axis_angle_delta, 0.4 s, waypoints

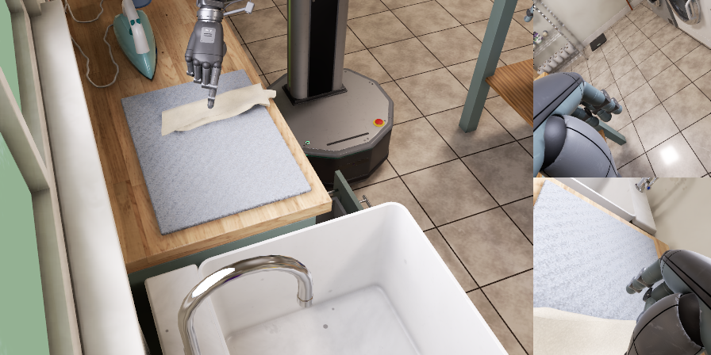R 560 -596 952, 0 -9 -100, 91 -40 4, 84, tips 18 -13 147, 18 124 148, 8 52 89, -12 48 79, -25 46 71. L 729 265 1006, 0 0 -100, -100 0 0, 114, tips 18 13 147, 25 -124 148, 5 -124 149, -15 -125 145, -33 -123 122. Camera 1721 -848 1879, -64 21 -73, 34 94 -3

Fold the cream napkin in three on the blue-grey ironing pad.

right position: -0.7 0.7 0.0; rotation: -0.16 0.19 0.97 16.0; gripper: 8.4; thumb: 0.0 0.0 0.0; index: 0.0 0.0 0.0; middle: 0.0 0.0 0.0; ring: 0.0 0.0 -0.1; little: 0.0 0.0 0.0
left position: 0.0 0.0 0.0; rotation: -0.37 -0.93 -0.02 0.1
